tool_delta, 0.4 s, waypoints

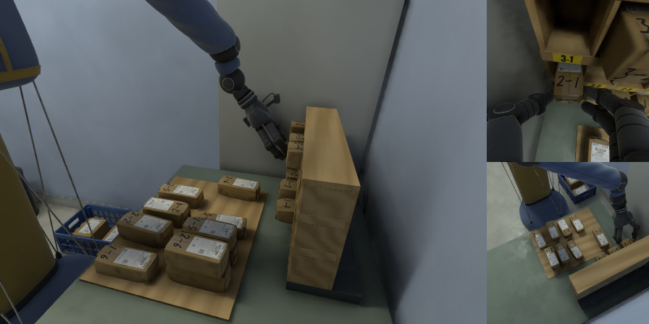R 140 347 766, 64 76 -11, -16 0 -99, 52, tips 0 -38 176, 15 37 178, -15 36 178. Base. Camera 503, 1 47 88, 100 -2 0

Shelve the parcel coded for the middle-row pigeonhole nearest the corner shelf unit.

R477500479500500500501t500501500i500498500m500499500
